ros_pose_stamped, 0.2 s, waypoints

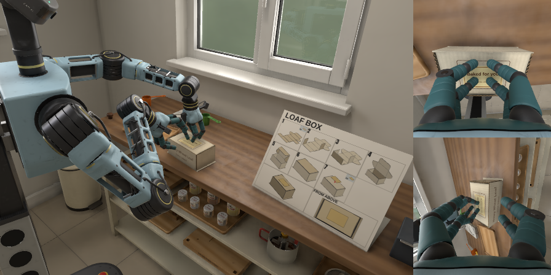R 451 -41 170, 73 3 -68, -68 -8 -73, 63, tips 18 -40 131, 19 39 131, -19 39 131, -19 -39 131. L 577 34 95, 10 1 -100, 14 -99 0, 14, tips 19 15 131, 19 -15 131, -19 -15 131, -19 15 131. Base. Camera -47 -911 718, 52 71 -48, 81 -58 2
right_pose: {position: {x: 0.4513, y: -0.0413, z: 0.1698}, orientation: {x: -0.677, y: 0.618, z: -0.281, w: 0.283}}
right_gripper: {position: 0.0629}
right_thumb: {thumb_x: 0.0185, thumb_y: -0.0399, thumb_z: 0.1306}
right_index: {index_x: 0.0186, index_y: 0.0392, index_z: 0.1306}
right_middle: {middle_x: -0.0186, middle_y: 0.0391, middle_z: 0.1307}
right_ring: {ring_x: -0.0186, ring_y: -0.0394, ring_z: 0.1310}
left_pose: {position: {x: 0.5768, y: 0.0341, z: 0.0951}, orientation: {x: -0.996, y: -0.069, z: -0.048, w: 0.003}}
left_gripper: {position: 0.0136}
left_thumb: {thumb_x: 0.0186, thumb_y: 0.0153, thumb_z: 0.1314}
left_index: {index_x: 0.0186, index_y: -0.0145, index_z: 0.1313}
left_middle: {middle_x: -0.0186, middle_y: -0.0146, middle_z: 0.1309}
left_ring: {ring_x: -0.0186, ring_y: 0.0154, ring_z: 0.1309}
base: {forward: 0.0000, left: 0.0000, turn_left: 0.000}

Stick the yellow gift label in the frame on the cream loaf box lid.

right_pose: {position: {x: 0.4515, y: -0.0413, z: 0.1700}, orientation: {x: -0.676, y: 0.619, z: -0.282, w: 0.282}}
right_gripper: {position: 0.0631}
right_thumb: {thumb_x: 0.0185, thumb_y: -0.0402, thumb_z: 0.1306}
right_index: {index_x: 0.0186, index_y: 0.0396, index_z: 0.1306}
right_middle: {middle_x: -0.0186, middle_y: 0.0395, middle_z: 0.1307}
right_ring: {ring_x: -0.0186, ring_y: -0.0404, ring_z: 0.1310}
left_pose: {position: {x: 0.5796, y: 0.0346, z: 0.0871}, orientation: {x: -0.996, y: -0.069, z: -0.050, w: 0.003}}
left_gripper: {position: 0.0138}
left_thumb: {thumb_x: 0.0186, thumb_y: 0.0155, thumb_z: 0.1314}
left_index: {index_x: 0.0186, index_y: -0.0146, index_z: 0.1313}
left_middle: {middle_x: -0.0186, middle_y: -0.0143, middle_z: 0.1308}
left_ring: {ring_x: -0.0186, ring_y: 0.0158, ring_z: 0.1308}
base: {forward: -0.0002, left: 0.0006, turn_left: 0.000}
